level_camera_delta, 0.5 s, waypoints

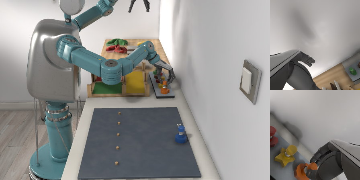R 163 570 1386, 2 100 0, 100 -2 6, 18, tips 15 30 124, 21 62 125, 4 64 125. L 24 239 1756, 0 100 0, -97 0 -25, 96, tips 15 12 123, 21 -106 124, 4 -106 125. Base. Camera 652, 0 41 91, 100 0 0

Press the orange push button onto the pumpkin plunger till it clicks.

R500497500497500500485t500505499i500496498m500498500 L500500500 B500500500
